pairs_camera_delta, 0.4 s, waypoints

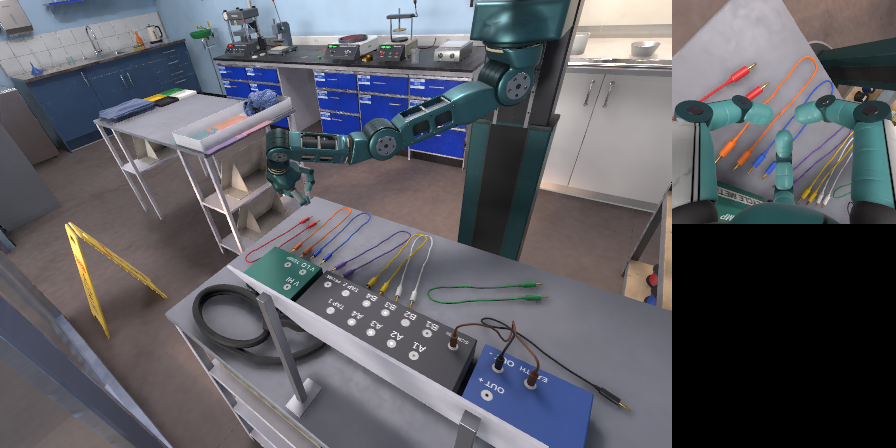R -93 -89 1056, 48 44 76, 87 -8 -49, 24, tips 0 -21 136, 18 10 137, -17 10 137. Base. Camera 1503, -12 -79 -60

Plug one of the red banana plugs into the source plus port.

position x=+8 y=+53 z=+40 grip=-1 index index_x=+0 index_y=+0 index_z=+0 middle middle_x=+0 middle_y=+0 middle_z=+0 | base forward=+0 left=+0 turn_left=+0.0
